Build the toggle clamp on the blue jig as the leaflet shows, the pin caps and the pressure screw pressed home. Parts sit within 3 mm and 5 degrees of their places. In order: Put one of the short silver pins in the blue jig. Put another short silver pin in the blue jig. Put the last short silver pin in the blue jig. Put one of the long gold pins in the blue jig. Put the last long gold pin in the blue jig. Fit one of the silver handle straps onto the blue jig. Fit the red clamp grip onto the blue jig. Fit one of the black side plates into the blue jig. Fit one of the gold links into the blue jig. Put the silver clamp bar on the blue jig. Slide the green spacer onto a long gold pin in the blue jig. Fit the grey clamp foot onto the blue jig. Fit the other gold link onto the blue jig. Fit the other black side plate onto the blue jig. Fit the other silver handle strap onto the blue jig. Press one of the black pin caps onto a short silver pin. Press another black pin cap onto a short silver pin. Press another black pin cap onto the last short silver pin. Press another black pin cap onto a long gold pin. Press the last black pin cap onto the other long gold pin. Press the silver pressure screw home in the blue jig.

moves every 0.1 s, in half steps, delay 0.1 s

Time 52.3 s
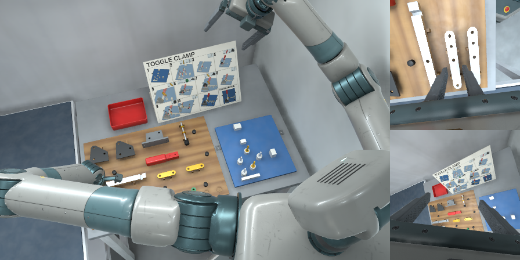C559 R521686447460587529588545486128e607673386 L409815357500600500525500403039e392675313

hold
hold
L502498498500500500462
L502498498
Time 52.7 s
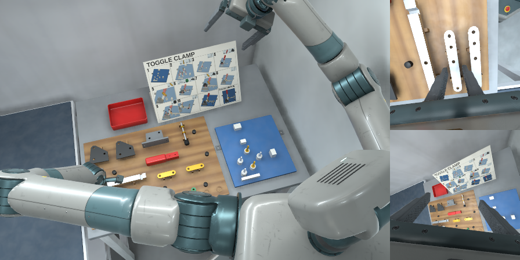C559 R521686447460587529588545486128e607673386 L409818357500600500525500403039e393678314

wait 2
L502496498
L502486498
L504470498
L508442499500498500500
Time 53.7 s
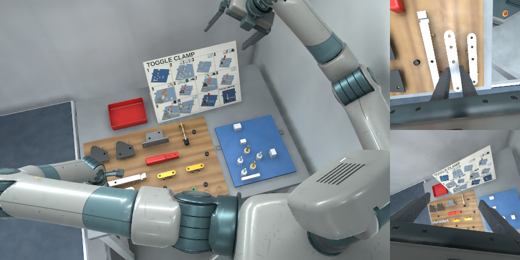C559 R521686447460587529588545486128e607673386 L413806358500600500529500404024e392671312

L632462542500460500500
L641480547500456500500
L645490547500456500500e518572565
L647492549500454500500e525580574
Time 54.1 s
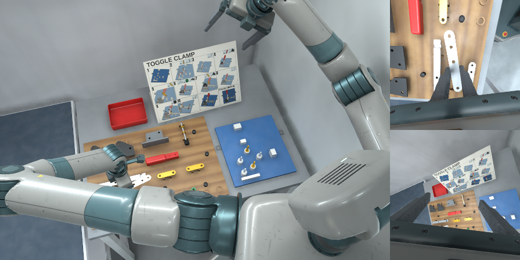C559 R521686447460587529588545486128e607673386 L433800365500600500549500413024e392674315

L649492549500454500500
L651490550500454500500
L649492549500456500500
L647492549502456500500
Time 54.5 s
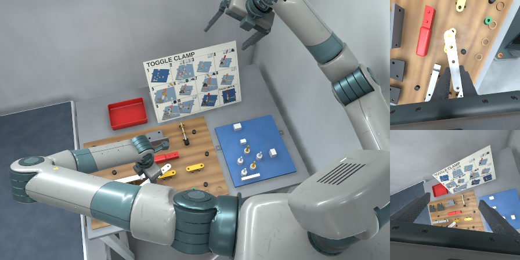C559 R521686447460587529588545486128e606673386 L455800372500600499569500427024e397687326

L649492549502454500500
L647492549502454500500
L647492549502454498500
L647492549500456498500
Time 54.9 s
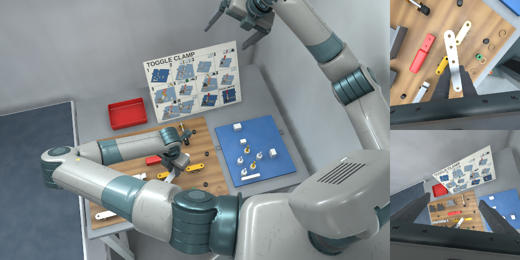C559 R521686447460587529588545486128e606673386 L478799380500600500584500446024e406701340

L647494547500456500500e603578595
L649494547500456500500e611572594
L649492547502454500500
L649492549502454500500
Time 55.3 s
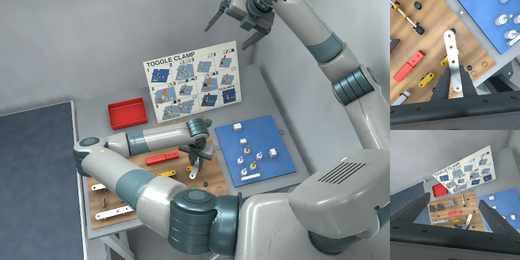C559 R521686447460587529588545486128e606673386 L501799388500600500595500468024e421714355

L647492547502456500500
L647492549502456500500
L647492547502456500500
L647492547502456500500
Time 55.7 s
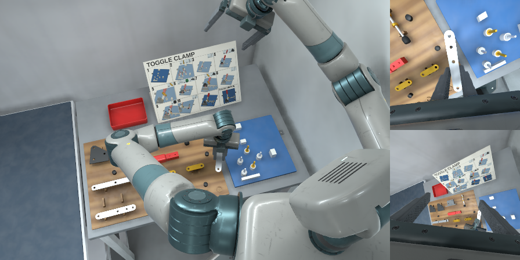C559 R521686447460587529588545486128e606673386 L523798395500600500600500492024e441724367

L645494545502456500500e641532553
L634498542502458500500
L618502537502464498500
L587514526502474498500
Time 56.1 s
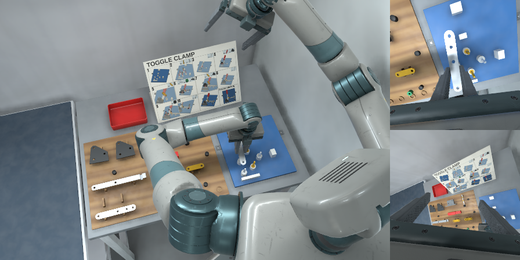C559 R521686447460587529588545486128e606673386 L545798403500600500599500516024e463730375

L556526517502484498500
L529526507
L514522501500496500500
L506514499
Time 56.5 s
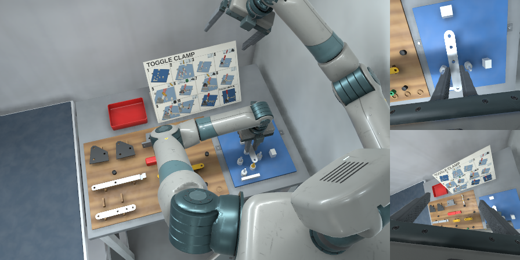C559 R521686447460587529588545486128e606673386 L554801406500600500597500525024e474733377

L502508498
L502504498
hold
hold
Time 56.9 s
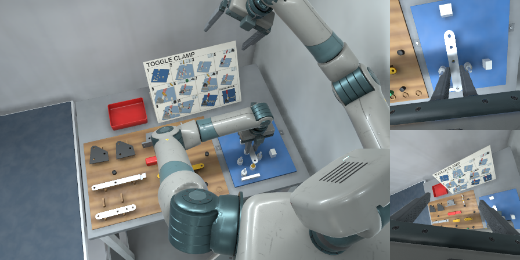C559 R521686447460587529588545486128e606673386 L555803406500600500597500525024e475734376

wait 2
L500500498
L500504498
L500508498
L502510498
L502512498
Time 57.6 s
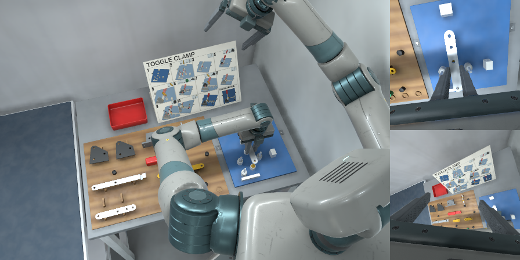C559 R521686447460587529588545486128e606673386 L554804406500600500597500525024e475735376

L502512498
L502512498
L502512498
L502514496
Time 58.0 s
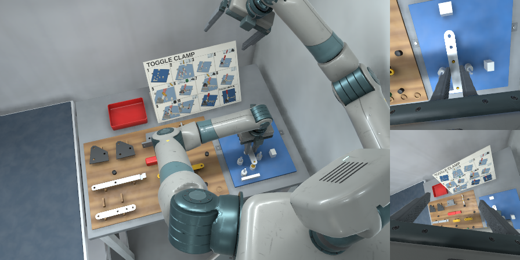C559 R521686447460587529588545486128e606673386 L554806406500600500597500525024e475735375

L502514496
L502514496
L502512498
L502512498
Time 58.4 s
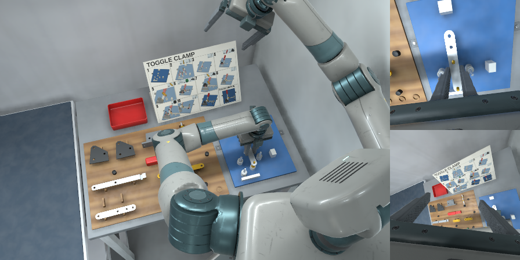C559 R521686447460587529588545486128e606673386 L554809406500600500597500525024e475736375

L502512498
L502512498
L502512498
L502512498
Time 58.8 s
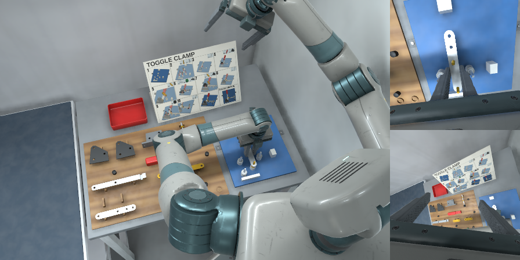C559 R521686447460587529588545486128e606673386 L554811406500600500597500525024e476737374

L502514498
L502514498
L502512498
L502510498
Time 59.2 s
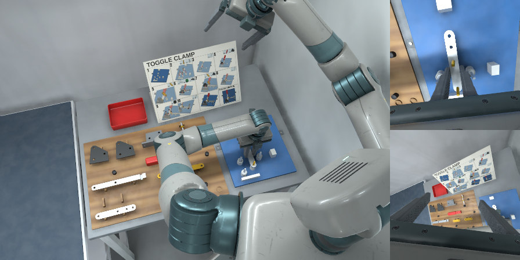C559 R521686447460587529588545486128e606673386 L554814406500600500597500525024e476738373

hold
hold
hold
hold
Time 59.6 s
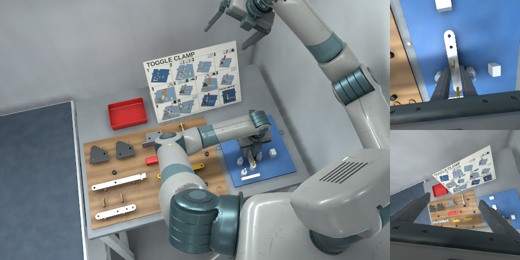C559 R521686447460587529588545486128e606673386 L555815406500600500597500525024e477739373

hold
L500500498500500500510
L500500498500500500507
hold
hold
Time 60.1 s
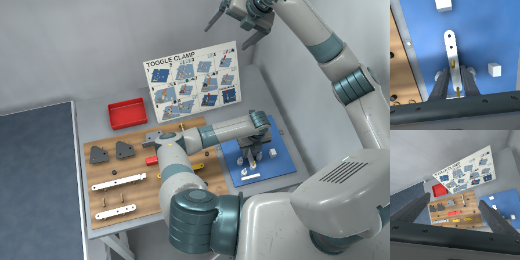C559 R521686447460587529588545486128e606673386 L554816406500600500597500525031e477739373

L502492498
L502482498e501488510
L502458498e497480516
L500430498500498500500e492472523
L486414497500492500500
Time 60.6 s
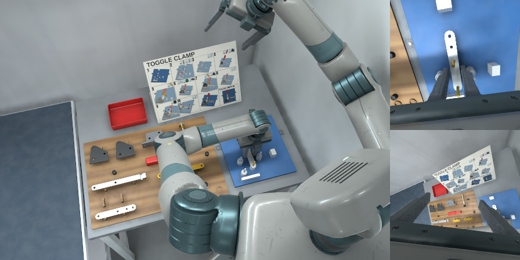C559 R521686447460587529588545486128e606673386 L554813406500600500597500525031e476737374

L457414496500478500500
L429432494498466500513
L409454494498456500500
L399474493498452502500
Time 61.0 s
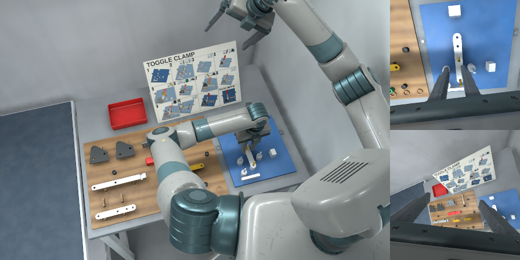C559 R521686447460587529588545486128e606673386 L549801406500600500594499534031e470734375

L397490491500450502500
L395496494500450502500
L395500494500450500500e416490457
L395500494500450500500
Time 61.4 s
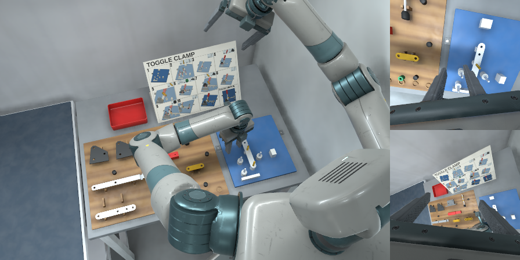C559 R521686447460587529588545486128e606673386 L533798405500600500582500557044e456733369

L393502494500448500500
L393502494500448502500
L393502494500448502500
L395500494500450502500
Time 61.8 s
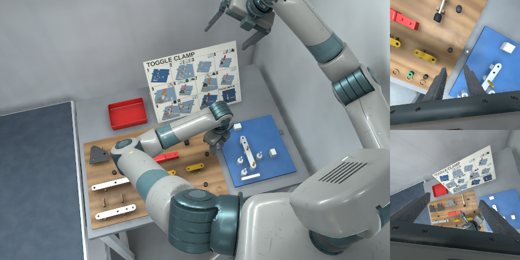C559 R521686447460587529588545486128e606673386 L517799405500600500563500577044e443731362

L395502494500450500500
L395502494500450500500
L393502494500448500500e433470452
L393500494500448500500
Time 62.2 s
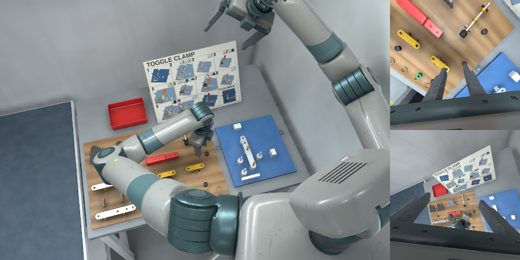C559 R521686447460587529588545486128e606673386 L500799404500600500540500592044e432729354

L393500494500448502500
L393500494500450502500
L395502494500450502500
L395504494500450500500
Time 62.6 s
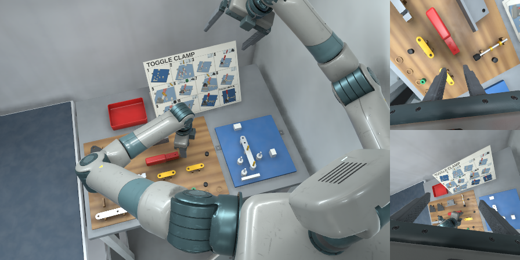C559 R521686447460587529588545486128e606673386 L483800404500600500513500599044e422724346

L397508493500450500500
L405514495500454500500
L421526495500462500500
L443534495500472502500
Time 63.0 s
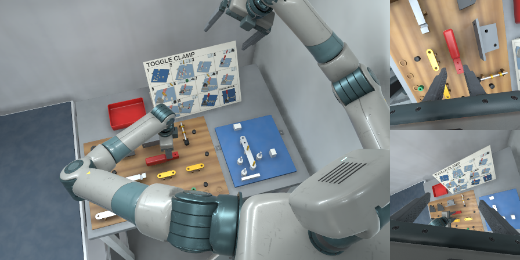C559 R521686447460587529588545486128e606673386 L465802403500600499484501599044e413718337

L467536495
L486530497
hold
hold
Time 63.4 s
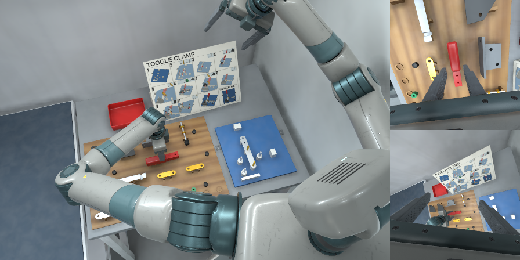C559 R521686447460587529588545486128e607673386 L460807403500600499475501597044e413719335

L502500498502500500500
L502498498
hold
hold
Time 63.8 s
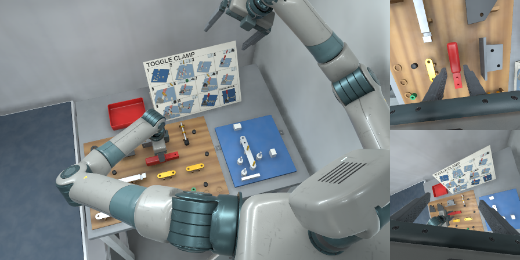C559 R521686447460587529588545486128e607673386 L460808403500600500474500597044e413720335

L502510500
L502524500
L502542500
L502552498500498500500e519524506
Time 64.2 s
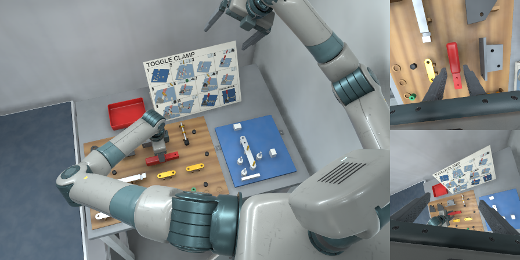C559 R521686447460587529588545486128e606673386 L460810403500600500474500597044e413720335

L500552498
L500544498
L502528498
hold
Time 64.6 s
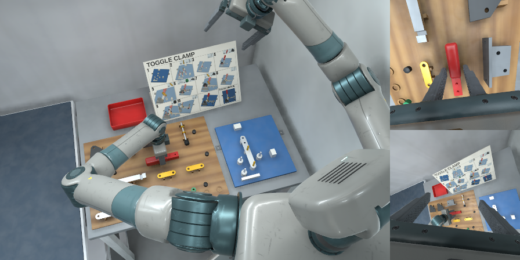C559 R521686447460587529588545486128e606673386 L459818403500600500474501596044e415724335

hold
L502500498500500500460
L502498498500500500460
L502498498500500500465
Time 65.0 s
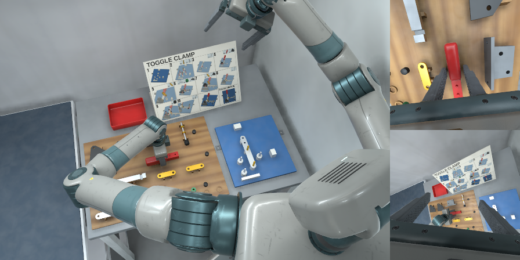C559 R521686447460587529588545486128e606673386 L460820403500600500474500596035e416725335

hold
L502496498
L502486498
L502470498
L502440498
L506412499500504500500
